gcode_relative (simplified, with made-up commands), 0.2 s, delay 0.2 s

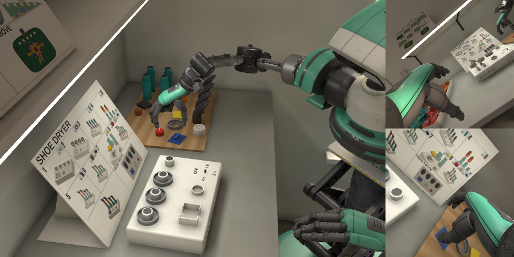R 547 -406 118, 0 0 -100, 88 -47 0, 72, tips 15 3 124, 24 90 125, 6 90 125, -10 40 66, -21 39 60. L 553 246 192, 41 -46 -79, -53 59 -62, 96, tips 15 12 123, 21 -106 124, 4 -106 125, -13 -107 122, -28 -104 102. Base. Camera 1053 578 806, -43 -72 -54, -86 51 1

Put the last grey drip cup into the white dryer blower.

T1 G91 G1 X-23.1 Y-34.3 Z-0.3 A0.0 B-0.1 C-3.4 S71.8
